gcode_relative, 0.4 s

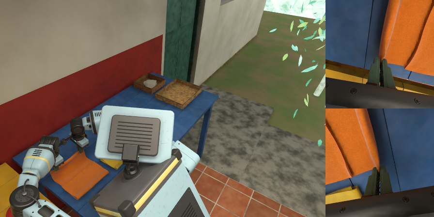R 637 -85 81, 14 0 -99, 99 -2 14, 4. L 637 78 80, 14 0 -99, -99 2 -14, 4. Base. Camera -266 439 1090, 44 -68 -59, -82 -57 5

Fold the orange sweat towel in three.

T1 G91 G1 X-63.2 Y2.0 Z23.5 A-0.1 B-8.4 C0.0 S0.0
T2 G91 G1 X-65.0 Y1.3 Z23.6 A-0.5 B-8.3 C0.1 S0.0
